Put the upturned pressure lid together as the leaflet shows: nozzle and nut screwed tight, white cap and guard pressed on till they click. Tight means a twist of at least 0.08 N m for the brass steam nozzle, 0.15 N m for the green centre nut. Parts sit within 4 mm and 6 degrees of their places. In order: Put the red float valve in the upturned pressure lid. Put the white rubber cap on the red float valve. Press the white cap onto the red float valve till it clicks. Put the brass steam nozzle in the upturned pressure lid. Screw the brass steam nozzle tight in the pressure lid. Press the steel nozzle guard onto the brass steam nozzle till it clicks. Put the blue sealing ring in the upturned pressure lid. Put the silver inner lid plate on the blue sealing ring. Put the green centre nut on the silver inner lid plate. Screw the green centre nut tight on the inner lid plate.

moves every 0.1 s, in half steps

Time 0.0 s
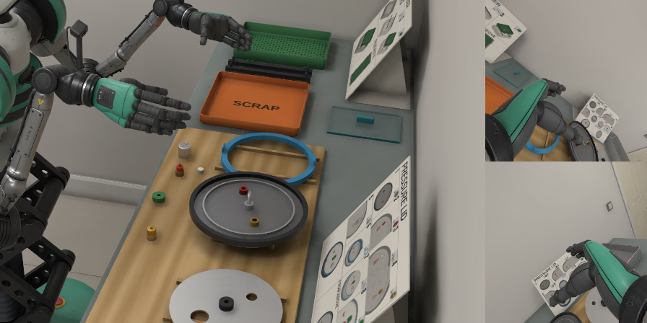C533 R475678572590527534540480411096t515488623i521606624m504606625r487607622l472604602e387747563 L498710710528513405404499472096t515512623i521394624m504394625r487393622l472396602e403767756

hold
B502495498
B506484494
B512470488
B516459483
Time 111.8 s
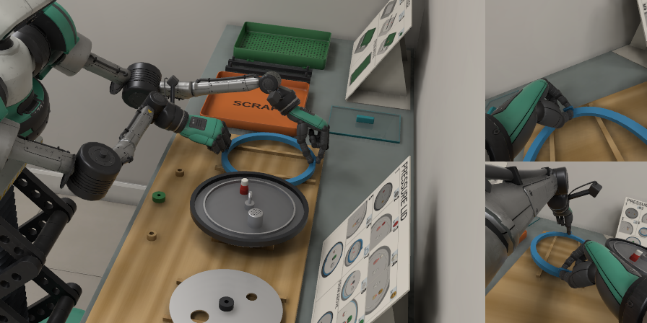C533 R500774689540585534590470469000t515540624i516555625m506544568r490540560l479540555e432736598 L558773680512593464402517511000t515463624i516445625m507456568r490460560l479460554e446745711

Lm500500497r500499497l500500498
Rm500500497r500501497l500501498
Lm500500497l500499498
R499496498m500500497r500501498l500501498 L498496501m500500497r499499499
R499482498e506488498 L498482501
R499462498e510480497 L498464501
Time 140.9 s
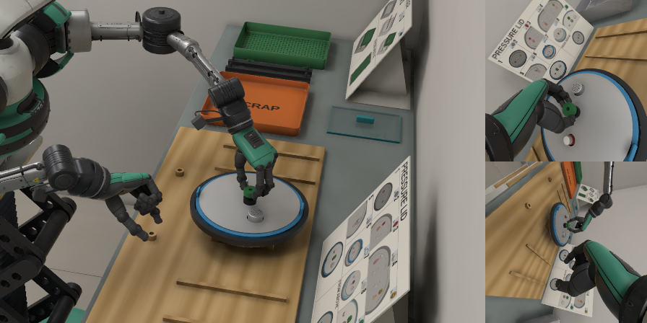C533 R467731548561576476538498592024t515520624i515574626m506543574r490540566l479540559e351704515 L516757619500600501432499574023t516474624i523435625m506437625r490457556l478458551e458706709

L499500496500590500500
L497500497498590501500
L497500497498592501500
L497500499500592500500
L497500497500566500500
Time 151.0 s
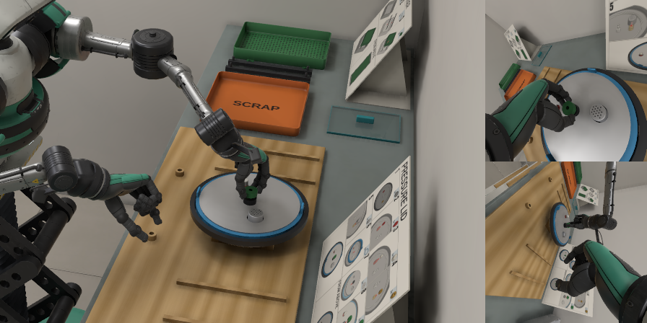C533 R467731548561576477538498592024t515520624i515574626m506543574r490540566l479540559e351704515 L516757619500600500423500436025t515472624i524432626m506433625r490460565l479461559e456704675

L499500503498598501500t501486496m500507497l501500497
L498500501498606501500t501485496r500500497e512492610
L498500501498608501500t501484495i499510497m500506498r500500497l501499498
L498500501498608501500t502482495i498511497m500507498l501500498
L500500500498608501500t502481494i498512497m500508497r500500497l500500498e493510576
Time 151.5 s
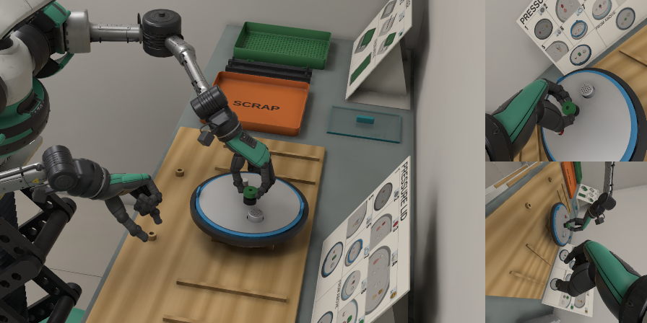C533 R467731548561576477538498592024t515520624i515574626m506543574r490540566l479540559e351704515 L515758619499600500405499530023t515471624i524433626m506434625r490460561l479460555e459704703

L500500500498602501500t502482494l500500498
L500500500498594501500r500499497l500500498e495508529
L500498500499588503500
L500498500499586503500l500499498
L499500498498586501500
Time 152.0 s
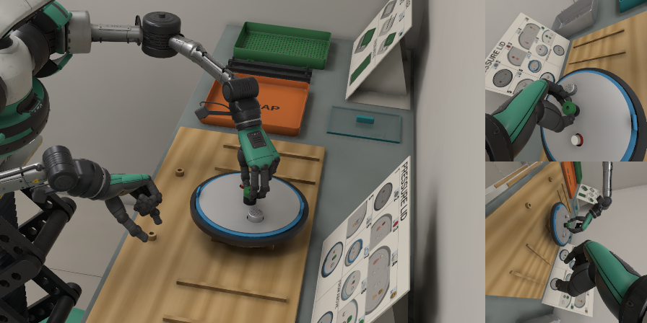C533 R467731548561576476538498592024t515520624i515574626m506543574r490540566l479540559e351704515 L516758619499600501460499592023t515471624i524433626m506434625r490459557l479460552e458708709

L499500498498588501500r500499499
L500500500500590500500
L499500498500582500500
L497498499500550500500r499498499l500499499
hold
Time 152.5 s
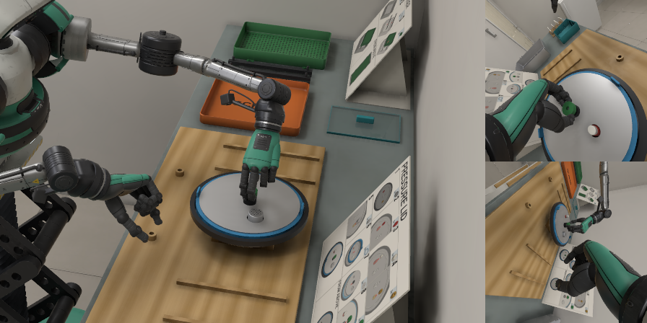C533 R467731548561576477538498592024t515520624i515574626m506543574r490540566l479540559e351704515 L516757619499600500522500597023t514472624i524434626m506434625r490458556l478459551e459712691

hold
Li499510497m499507498
L498498501500496500500t501491498i499505499m500503499
L498498501500494500500t501500500i499500500m501500500
L498498501502492499500t500501500i500499500m501499500
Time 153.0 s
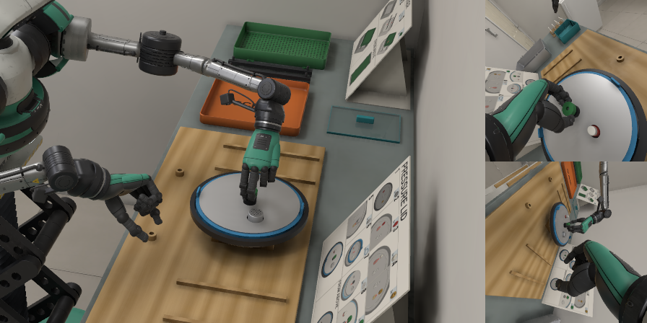C533 R467731548561576477538498592024t515520624i515574626m506543574r490540566l479540559e351704515 L516757619499600500520500598026t514474624i523433626m507433625r490457556l478458551e459712691

L498500501502482499500t501501500i500498500m500498500
L501500502501450497500t501501500i500498500m500498500e500496567
L499500503501420497500t501502500i500497500m500497500
L497498503500408500500t501504500i500496500m500497500r500501502l500501501
L496500501498410501500t501503500i500497499m500498500r500502506l501502505
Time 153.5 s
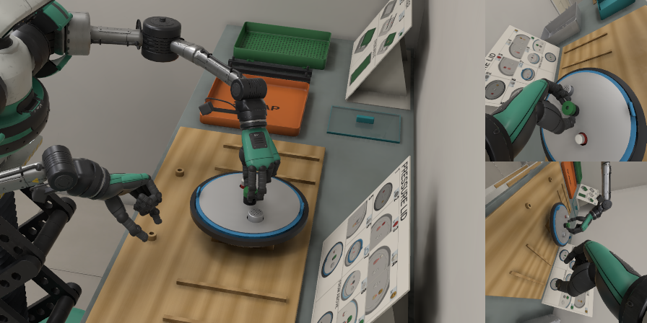C533 R467731548561576477538498592024t515520624i515574626m506543574r490540566l479540559e351704515 L516758619499600501461499592034t514477624i524428626m507429625r490458557l478459551e458710706

L497500499497412499500i500499499m500499500r500501504l500501504
L497500499500412500500r500503504l501501506e500482506
L497498499500412500500r500502504e503506489
L499498498500406500500l501501503
L499500498502396499500
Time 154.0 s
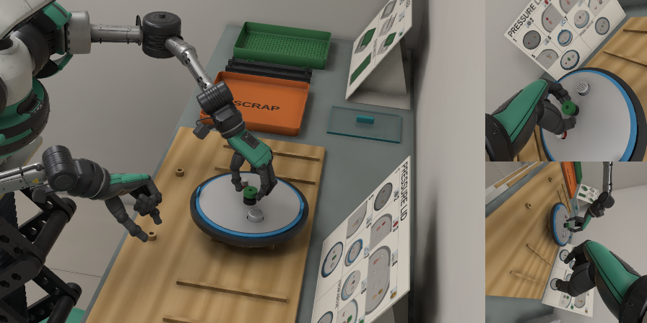C533 R467731548561576476538498592024t515520624i515574626m506543574r490540566l479540559e351705515 L515758619498600499405499532035t515478624i524428625m507428625r490461564l479461559e459707707

L499498496502392499500r500499502l500500501
L497498497502390499500e503494403
L497500497503390501500e495488390
L499500498503392501500
L497500499503402501500
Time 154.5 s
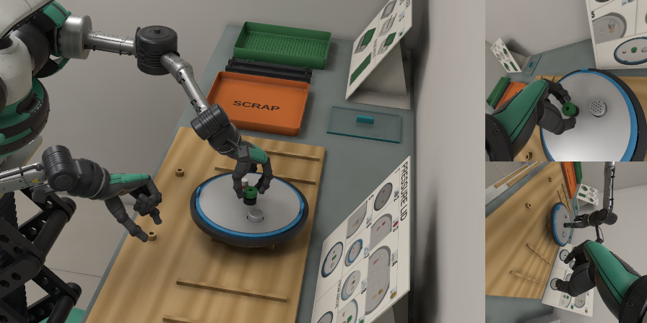C533 R467731548561576476538498592024t515520624i515574626m506543574r490540566l479540559e351704515 L516758619500600499422499437035t515478624i524428625m507428625r490460566l478461559e458706682

L497500497503418501500
L497500499503428501500
L496500499503450501500
hold
hold
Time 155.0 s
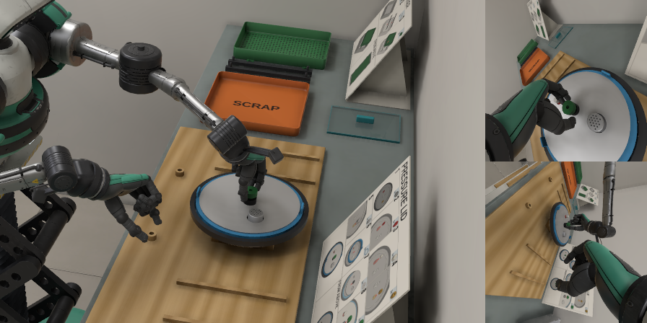C533 R467731548561576477538498592024t515520624i515574626m506543574r490540566l479540559e351704515 L516757618500600500457500410035t515478624i524428625m507428625r490460566l478461559e451707661

L501500502500500500500
hold
hold
L497500499500504500500t500499500m500501500
L498500501500506500500t500496500i500504500m500505500
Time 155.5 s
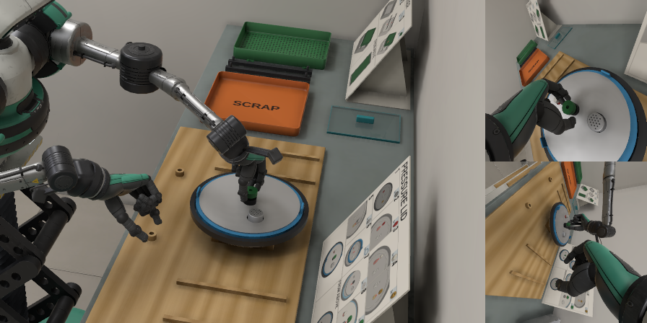C533 R467731548561576477538498592024t515520624i515574626m506543574r490540566l479540559e351704515 L516757618500600500456500410034t515477624i524428625m507429625r490460566l478461559e451707661

L501500502500510500500
L501500502500520500500t500496500i500499500m500505500e516492531
L500500500500546500500t500496500i500498500m500499500
L500498500500572500500
L499500503498588501500t500496500
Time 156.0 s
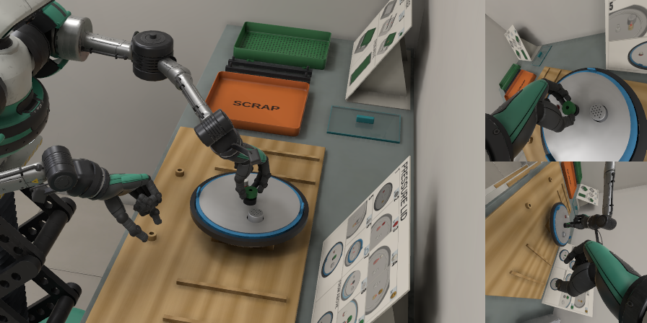C533 R467731548561576477538498592024t515520624i515574626m506543574r490540566l479540559e351704515 L515758618500600501423500436028t515472624i524428625m506430626r490460566l478461559e456706675

L499500503498598501500t500501500m500501499e521490613
L501500504500606500500t500494498i500504499m500506498r500500499l500500499
L501500504500608500500t500486496i499507499m499509498r500500497l501500497
L501498502498608501500t501480494i499509498m499509497e496504594
L501498502499608503500t501482494r500500497l501499497
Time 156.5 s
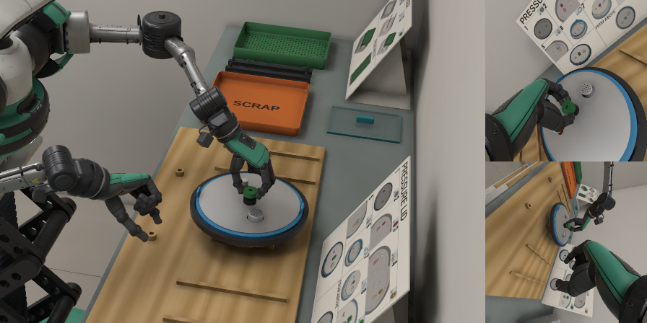C533 R467731548561576477538498592024t515520624i515574626m506543574r490540566l479540559e351704515 L515758619499600501405499530023t516469624i524430625m505433625r490460563l479461557e459705703

L502498499498604501500i499508498m500509497r500500497e492508555
L502498499496594501500i499509498l500500498
L502498499496588501500r500500497l500500498
L501498497498586501500l500500498e501522489
L501498497500586500500
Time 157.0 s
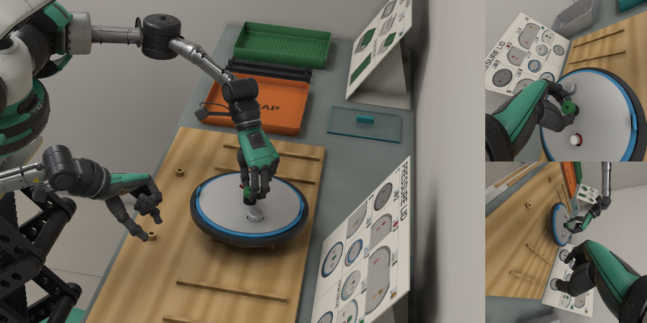C533 R467731548561576476538498592024t515520624i515574626m506543574r490540566l479540559e351704515 L516758619499600501460499592023t516470624i523431625m505434625r490460559l479460553e458709709

L501498497500588500500t500482494i499508498r500499498l500499498
L501498497500590500500
L501498497498582501500
L499498496498550501500r500499499l500499499
hold
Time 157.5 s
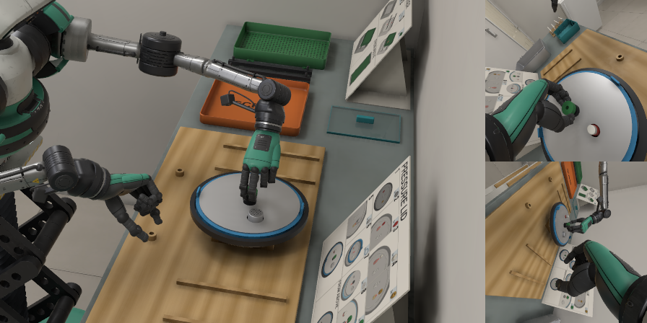C533 R467731548561576476538498592024t515520624i515574626m506543574r490540566l479540559e351704515 L517758619499600500522501598023t515471624i523432625m505434625r490459557l478458551e459712691

L497498499
Li499507499m501507498r499498499
Lt500487496i499505499m500505498r500499500
L497498499502498499500t500496499i500501499m500502499
L497498499502494499500t500501500i500499500m499500500r500501500
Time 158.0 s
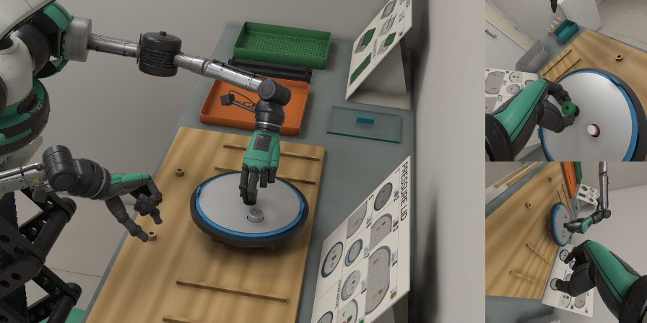C533 R467731548561576476538498592024t515520624i515574626m506543574r490540566l479540559e351704515 L516758619500600500521500598025t514472624i523432624m506434625r490458556l478458551e459712691

L497498499502490499500i500498500m500499500r500501500
L500498500502480499500t501500500i500497500m500498500
L501500502502448499500t501501500i500497500m500497500e498496566
L499500504502418499500m500497500
L495498504499408498500t501501499i500501500
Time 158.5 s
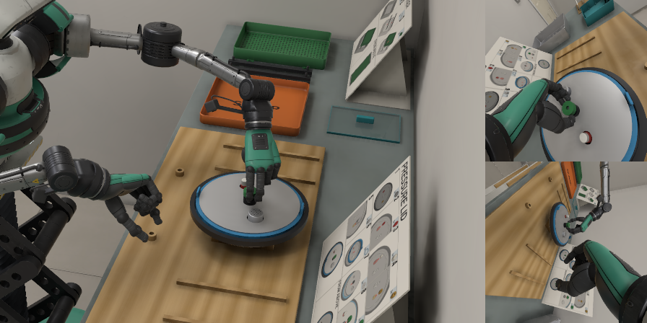C533 R467731548561576477538498592024t515520624i515574626m506543574r490540566l479540559e351704515 L516758619499600501476499597030t515475624i523428625m505430625r490459556l478458551e459711703

L494498502497410499500i500502500
L496500499497412499500t500503500i500501500m500499500r500501502l500501501
L497500499500412500500
L499498498500412500500l500501501
L499498498500404500500m501499500r500500502l500500501
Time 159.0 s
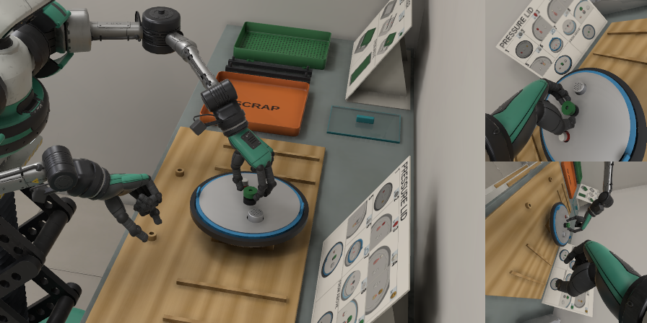C533 R467731548561576476538498592024t515520624i515574626m506543574r490540566l479540559e351704515 L515758619499600500412499548033t515477624i523429625m505429625r490460558l478459552e458705709

L497500499500396500500l501500502
L499498498502392499500r500500502e507486416
L499500498503390501500r500500502
L499498498503390501500r500500502l500500502
L497500497503392501500i500499500r500500502l500500503e485506381
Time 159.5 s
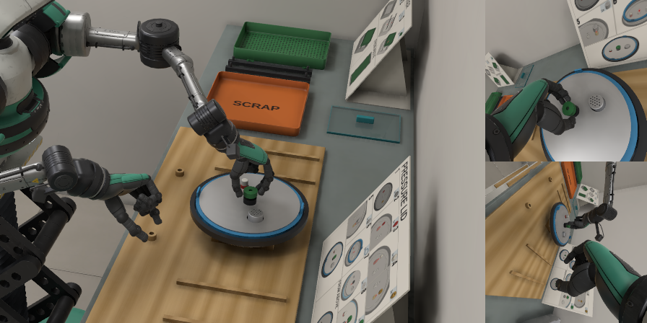C533 R467731548561576476538498592024t515520624i515574626m506543574r490540566l479540559e351704515 L516758619500600499413499452034t515478624i523429625m506428625r490460562l478459555e459704688

L497500497503404501500r500500502l500500502
L497500499503418501500r500500502l500500502
L497500499503428501500i500500501r500500502
L497500499502454499500i500500501r500500502
L496500499500482500500r500500502l500501501
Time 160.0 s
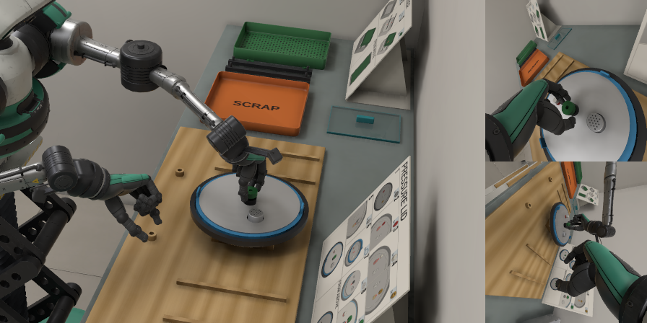C533 R467731548561576476538498592024t515520624i515574626m506543574r490540566l479540559e351704515 L516757618501600500457500410034t515478624i523428626m506428625r490460565l478459558e451706661

Ll501502502
hold
Lt500499501i500503500m500501501
L500500500500504500500t500496501i500506500m500504501
L500500500501506502500t500496500i500506500m500505500
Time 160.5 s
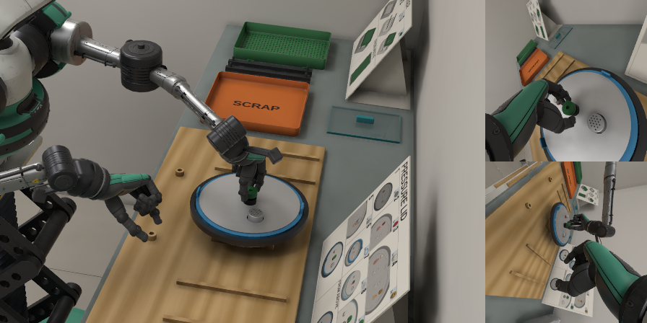C533 R467731548561576477538498592024t515520624i515574626m506543574r490540566l479540559e351704515 L516758618500600500456500410030t515475625i524430626m506431626r490460566l479461560e451706662

L498500501501510502500t500494500i500501500m500506500
L497500499500516500500t500495499i500500499m500501499
L499500498500540500500t500500499i500503499m500502499
L500500500500568500500t500494498i499509498m500505498l500500499e532486588
L499498503500586500500t501487497i499512498m500510497r500500497l500500498
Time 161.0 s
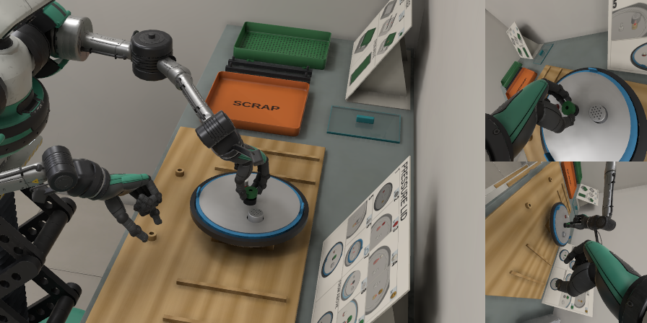C533 R467731548561576477538498592024t515520624i515574626m506543574r490540566l479540559e351704515 L516758618500600501425500434025t515472624i524432625m506432625r490460566l479461559e456705674

L497498503498598501500t501485497l501500497
L497498503498604501500t501485496r500500497e515492613
L499498503499608503500t500483495i498510497m499510496r500500497l501499497
L499500503499608503500t500482494i498511497m499511496e498502593
L499500503498608501500r499500497l500500498
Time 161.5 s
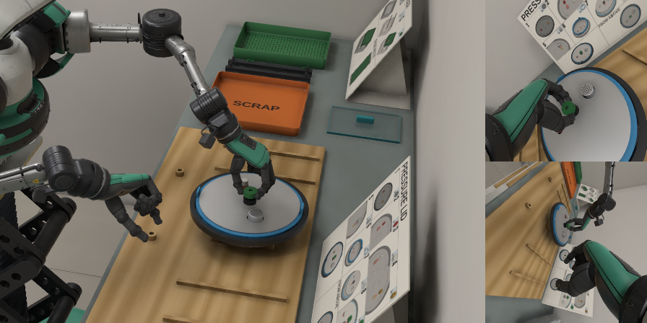C533 R467731548561576477538498592024t515520624i515574626m506543574r490540566l479540559e351704515 L515758619499600501403499526023t516471624i524433626m506433625r491460561l480460555e459703702

L499500503498604501500r499500497l500500498
L501500502498596501500l500500498e493510538
L501500502498590501500i498512497r500499498l500499498
L501498502498588501500
L503500501499586503500
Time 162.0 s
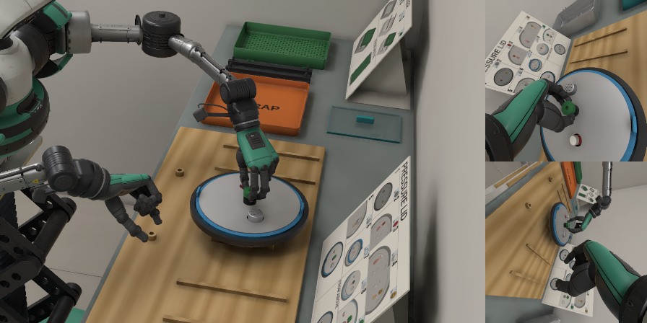C533 R467731548561576477538498592024t515520624i515574626m506543574r490540566l479540559e351704515 L516758619500600501458499591023t516471624i524433626m506433625r490459558l479460552e458708710

L503500501499586503500r500499499l500499499
L503500501499586503500
L504500501501584502500
L503500501500558500500t499482495i499511497r500499499
hold
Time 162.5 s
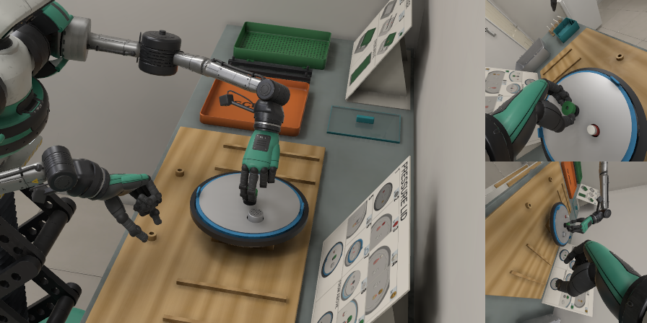C533 R467731548561576477538498592024t515520624i515574626m506543574r490540566l479540559e351704515 L516758619501600500522500597023t516472624i524433626m506434625r490458556l478459551e459712692

L501498502501504502500
hold
hold
L501500502500498500500t500484495i499509497m500509496
L501500502500494500500t500493498i499504499m500504499
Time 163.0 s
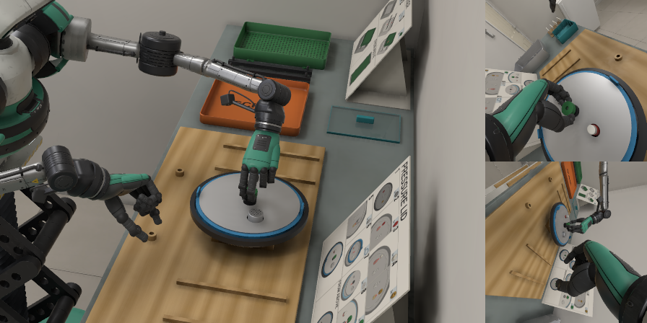C533 R467731548561576477538498592024t515520624i515574626m506543574r490540566l479540559e351704515 L516758619500600500522500598023t515472624i524434625m506433625r490458556l478459551e459712690

L501500502500492500500t500501500i500499500m500499500
L501500502500484500500t500501500i500499500m500499500e502496525
L501500502502452499500t500502500i500498500m500499500
L499498503502418499500t500502500i500498500m500498500
L497498503498408501500t500504500i499496500m500496500r500500501
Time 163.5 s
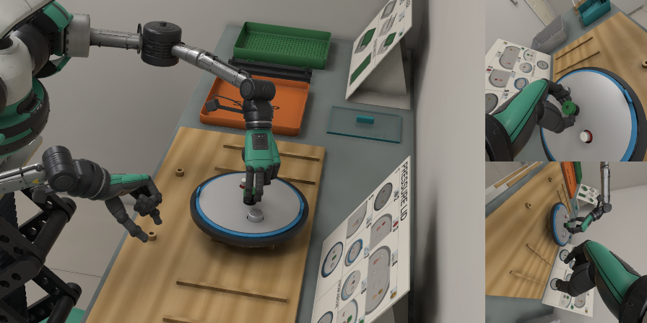C533 R467731548561576477538498592024t515520624i515574626m506543574r490540566l479540559e351704515 L516758619500600502478498598030t515475624i525429626m506430626r490458556l478459551e459711703

L496498501497410499500t500504500r500502503l501502503e494466554
L495500497499412498500m500499499r500502506l500502505
L495500497500412500500i500500499r500501504e500486506
L497500497500412500500r500500502e503514489
L499500498500404500500i500501500r500500502l501500502
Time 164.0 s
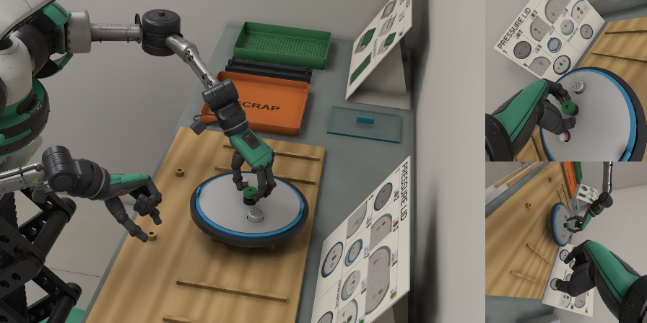C533 R467731548561576477538498592024t515520624i515574626m506543574r490540566l479540559e351705515 L515759619499600500414499550035t515478624i524428625m506428625r490460562l478461556e458707709

L499498498500396500500
L499496496502392499500r500500502l500500502
L496498495502390499500r500500502l500500502
L496500495502390499500r500500502e496488388
L499500496503390501500r500500502
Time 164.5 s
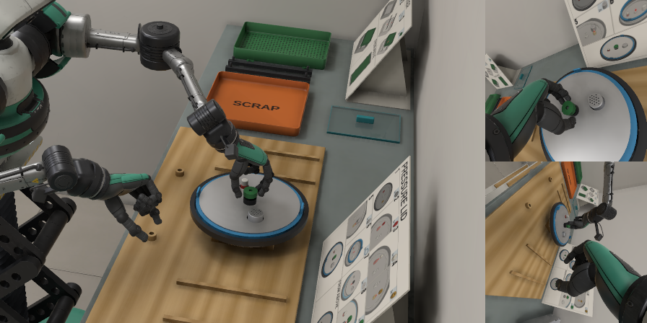C533 R467731548561576476538498592024t515520624i515574626m506543574r490540566l479540559e351704515 L516758619500600499412499453035t515478624i524428626m506428625r490460565l479461559e459706688

L499498498503402501500l500500501
L495502497503418501500
L497500499503428501500
L496500499503452501500
L496500499502480499500
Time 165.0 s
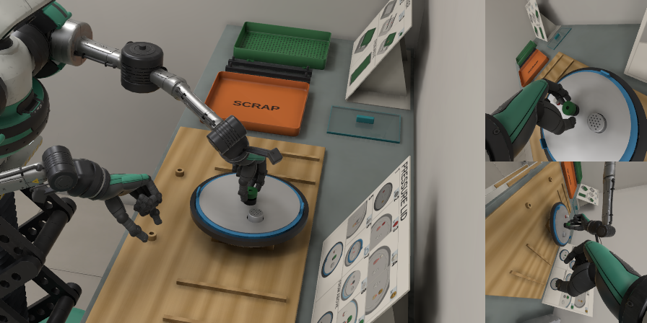C533 R467731548561576476538498592024t515520624i515574626m506543574r490540566l479540559e351704515 L516758618500600500456500410035t515478624i524428626m506428625r490460566l478461560e451707662

L498500501
hold
hold
hold
L499500498500504500500t500497500i500504500m501503500
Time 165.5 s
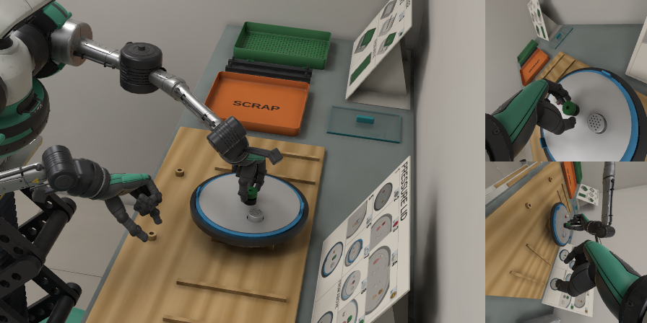C533 R467731548561576477538498592024t515520624i515574626m506543574r490540566l479540559e351704515 L516758618500600501456501410035t515478624i524428626m506428625r490460566l478461560e451707661

L500500500498506501500t500496500i500505500m501504500
L501498502498510501500t500496500i500506500m500504500
L501498502500520500500t500496500i500500499m500504500
L500500500500546500500t500496500m500504500e526490563
L500500500500572500500t500499500i500499500m500499500
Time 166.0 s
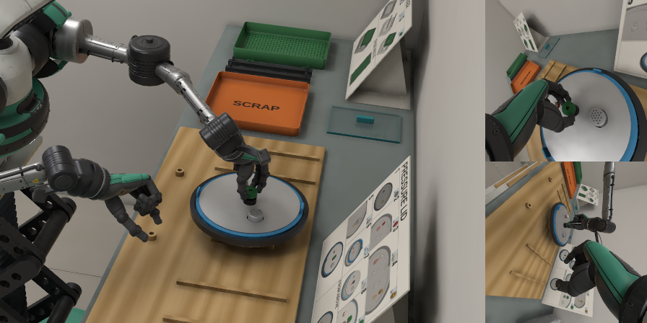C533 R467731548561576477538498592024t515520624i515574626m506543574r490540566l479540559e351704515 L516758618500600500434500425026t515473624i524430625m506433625r490460566l478461560e455706670

L499500503500588500500t501495499i499506500m500503499r500500499l501500499
L499500503499598503500t501488497i499509499m500506498r500500497l501500497e521490607
L501500502499606503500t501487496i499509498m500507497
L500500500498608501500t501485495i499509497m500507497r500500497l501500497
L498500501498608501500t501483494i499510497m500507497r500500497e496506592
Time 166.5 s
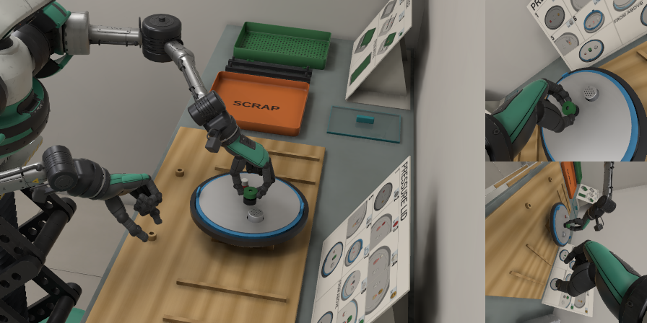C533 R467731548561576477538498592024t515520624i515574626m506543574r490540566l479540559e351704515 L515758619499600501401499511023t515471624i524432625m506434624r491460562l479461556e459705698

L498500501498608501500t501482495m500508498l500500498
L500500500498602501500t501483495r500500497l500500498e492508555
L500500500498594501500m499508497l500500498
L500500500499588503500t502484495m499509497r499500497l500499498
L502500499499586503500e499522490
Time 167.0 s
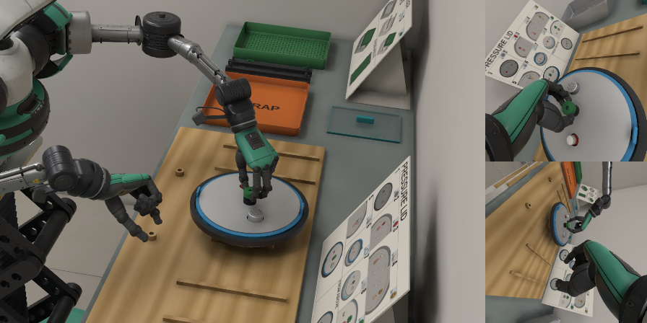C533 R467731548561576477538498592024t515520624i515574626m506543574r490540566l479540559e351705515 L516758619500600501447499585022t515471624i524432625m506434625r490460558l479460553e458708710

L502500499499586503500
L500498500498586501500m500508497r500499499l500499499
L502500499498588501500
L502500499498582501500
L497498499500550500500m500507497r500499499l500499499
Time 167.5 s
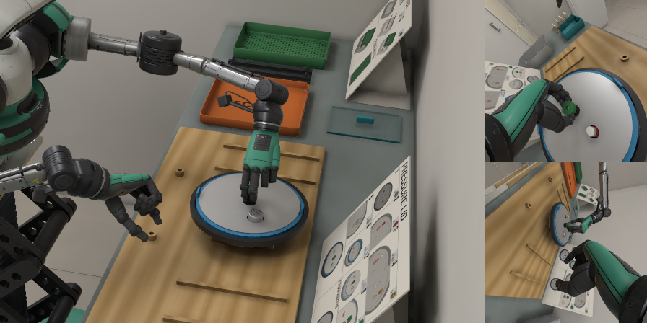C533 R467731548561576476538498592024t515520624i515574626m506543574r490540566l479540559e351704515 L517758619499600500519500598022t515471624i524432625m506435625r490459557l478459552e459713693

L497498499500518500500
hold
Lt502483495r500498499
Lt501488496i499507498m500505498r500499500
L498498501502496499500t500496499i500502499m500502499
